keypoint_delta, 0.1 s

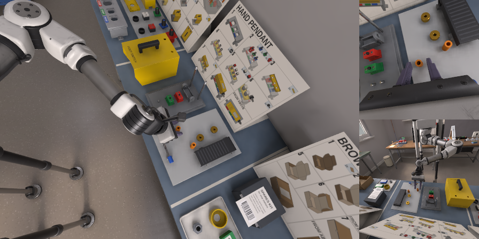R 75 610 235, 55 80 22, 36 1 -93, 38. Base. Camera 652, 13 91 40, 99 -14 0

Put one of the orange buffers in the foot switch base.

R501507501515500465488499535 B500500500
